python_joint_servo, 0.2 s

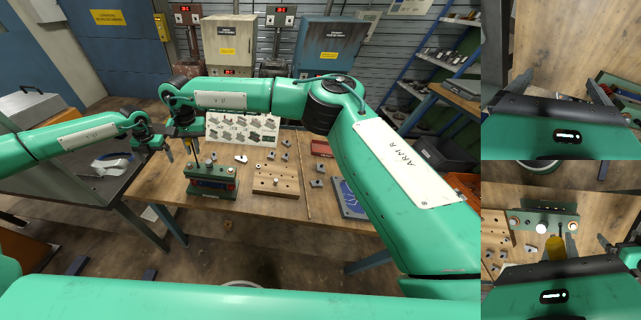R joints 101 -9 -96 70 -76 87 69, 550 196 229, -2 0 -100, -15 99 0, 19. L joints 88 60 -95 95 -92 83 -141, 602 391 116, 0 -1 -100, 7 -100 1, 110. Torso joints 685. Base. Head 3 46. Camera 136 7 617, 69 3 -72, 5 -100 0
right.servo_j([1.761, -0.165, -1.674, 1.216, -1.334, 1.510, 1.209])
right.gripper.move(0.019)
left.servo_j([1.529, 1.045, -1.662, 1.658, -1.599, 1.442, -2.453])
left.gripper.move(0.110)
torso.move(0.685)
base.move(0.000, 0.000, 0.000)
head.move(0.051, 0.798)

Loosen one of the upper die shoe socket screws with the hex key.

right.servo_j([1.740, -0.161, -1.651, 1.218, -1.367, 1.523, 0.751])
right.gripper.move(0.011)
left.servo_j([1.529, 1.044, -1.663, 1.656, -1.598, 1.442, -2.454])
head.move(0.053, 0.798)
